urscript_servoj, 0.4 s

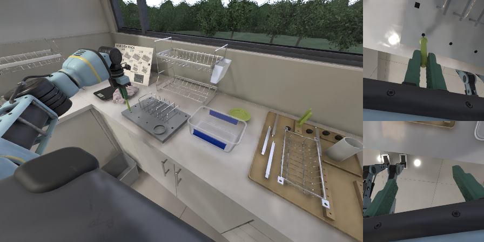R joints 125 79 -74 123 108 -111 36, 354 -381 1107, 0 0 -100, 20 -98 0, 90. L joints 108 58 -74 53 80 -98 -13, 557 581 990, 0 1 -100, -12 -99 -1, 11. Torso joints 436. Base. Head 26 43. Camera 172 37 1352, 65 33 -68, 45 -90 0
servoj([2.1791, 1.3799, -1.2974, 2.1531, 1.8810, -1.9363, 0.6333]) # right
rq_move(48) # right
servoj([1.8926, 1.0072, -1.2933, 0.9199, 1.4026, -1.7076, -0.2255]) # left
rq_move(230) # left
set_torso([0.436])
set_base([0.000, 0.000, 0.0000])
set_head([0.4619, 0.7516])

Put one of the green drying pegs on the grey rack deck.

servoj([1.8563, 0.9893, -1.2888, 0.8818, 1.4034, -1.6698, -0.2452]) # left
rq_move(255) # left
set_base([0.000, 0.000, -0.0001])
